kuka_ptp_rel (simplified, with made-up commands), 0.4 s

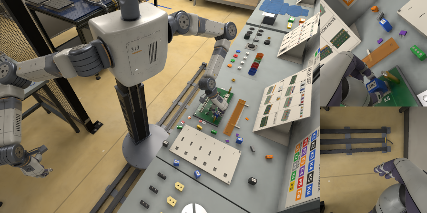R joints 107 134 -129 102 71 -76 -5, 61 -582 102, -66 24 -71, 67 -24 -70, 96, tips 15 -12 123, 21 106 124, 4 106 125, -13 107 122, -28 104 102. L joints 29 70 -83 123 -1 -67 104, 374 320 49, 2 3 -100, -94 -35 -3, 7, tips 15 -30 124, 16 -61 125, 7 -45 62, -10 -43 56, -22 -42 51. Torso joints 820. Base. Camera 672 -330 910, -51 37 -78, 61 79 -2

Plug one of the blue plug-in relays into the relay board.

R: PTP_REL {A1 -0.01, A2 0.10, A3 0.01, A4 -0.11, A5 0.04, A6 0.09, A7 -0.21}
L: PTP_REL {A1 -0.08, A2 0.03, A3 -0.03, A4 0.18, A5 -0.18, A6 -0.16, A7 0.10}
L: GRIP(15.4)
L: SET_thumb({thumb_x -0.7, thumb_y 12.8, thumb_z 2.3})
L: SET_index({index_x -1.2, index_y -12.3, index_z 2.5})
